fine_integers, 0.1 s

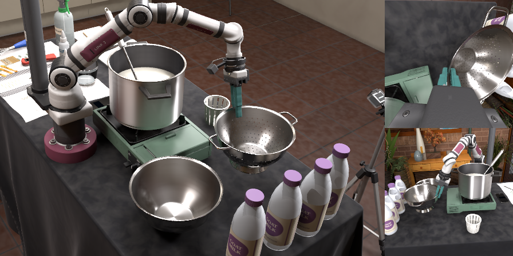R 404 -352 202, -8 -35 -93, -22 -91 36, 8. Camera -521 -1207 1044, 53 61 -59, 79 -61 7
40405,-35210,20220,27580,-3253,-582,781

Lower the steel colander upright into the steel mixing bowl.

39097,-36153,24317,27210,-5288,-924,0
